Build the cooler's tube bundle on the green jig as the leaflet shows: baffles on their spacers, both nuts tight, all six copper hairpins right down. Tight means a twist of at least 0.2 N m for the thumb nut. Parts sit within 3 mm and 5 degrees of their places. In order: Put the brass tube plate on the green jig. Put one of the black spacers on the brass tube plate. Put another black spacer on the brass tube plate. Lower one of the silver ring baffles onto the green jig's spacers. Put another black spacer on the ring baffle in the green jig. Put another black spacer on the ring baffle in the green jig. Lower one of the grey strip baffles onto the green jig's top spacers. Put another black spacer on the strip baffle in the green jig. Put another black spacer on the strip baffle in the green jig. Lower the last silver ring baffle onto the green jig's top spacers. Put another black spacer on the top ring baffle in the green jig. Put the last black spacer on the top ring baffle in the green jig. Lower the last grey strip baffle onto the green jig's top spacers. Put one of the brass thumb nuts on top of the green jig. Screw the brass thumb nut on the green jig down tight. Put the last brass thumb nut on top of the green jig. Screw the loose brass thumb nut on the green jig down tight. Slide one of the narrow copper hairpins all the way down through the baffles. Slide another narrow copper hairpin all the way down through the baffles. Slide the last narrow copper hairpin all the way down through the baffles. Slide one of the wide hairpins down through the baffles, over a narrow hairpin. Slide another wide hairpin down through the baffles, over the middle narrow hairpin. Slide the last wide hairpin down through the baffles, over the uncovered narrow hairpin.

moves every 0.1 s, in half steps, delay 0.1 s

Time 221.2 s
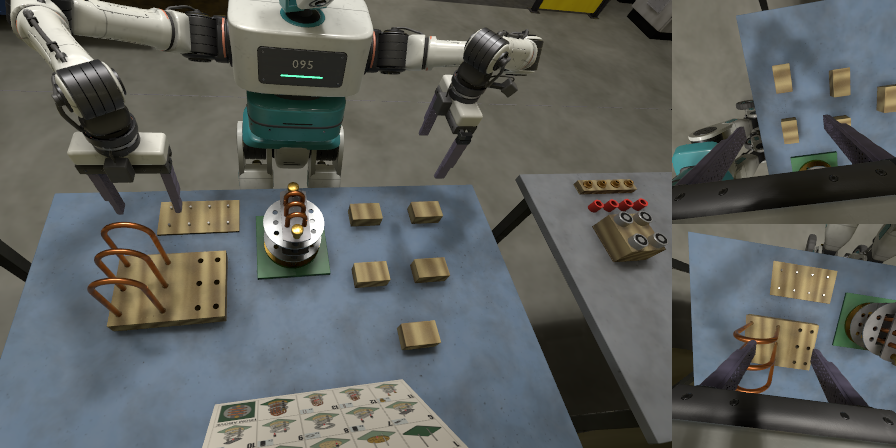C557 R430655349500600500599500514090e386599408 L579654403500600500514500401127e627613453

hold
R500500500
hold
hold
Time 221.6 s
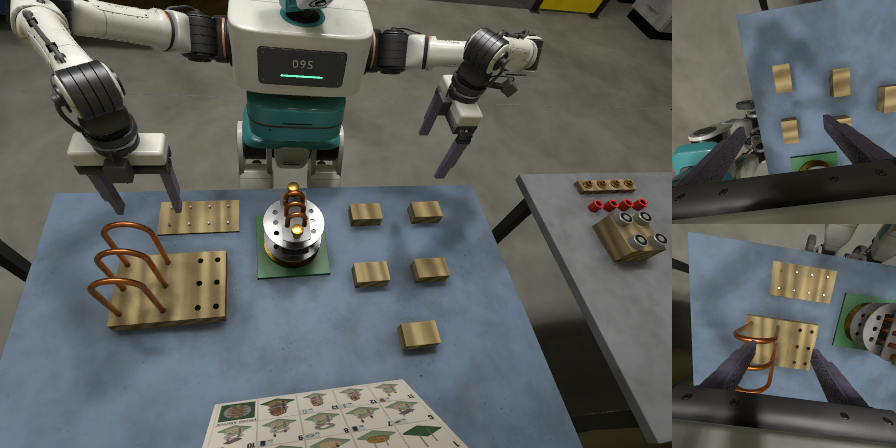C557 R431655349500600500599500514090e386599408 L579654403500600500514500401127e628613453

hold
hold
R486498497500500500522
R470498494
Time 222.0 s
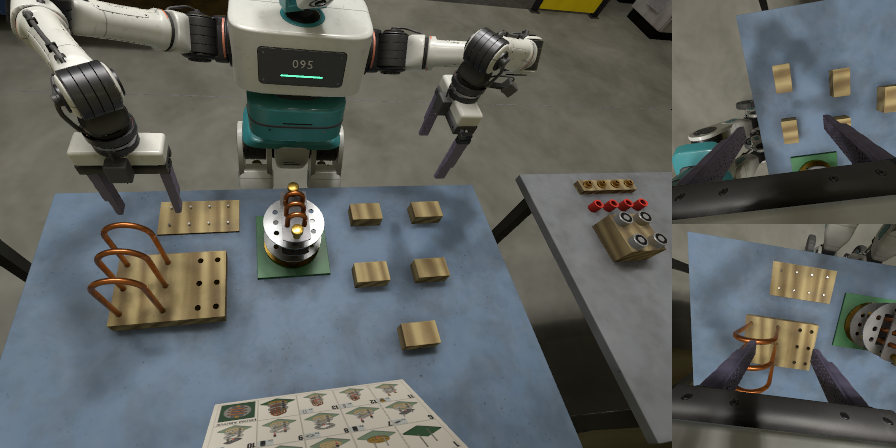C557 R430655349500600500599500514090e386599408 L579654403500600500514500401127e628613453

R451512490
R437528487
R441532488
R457524491
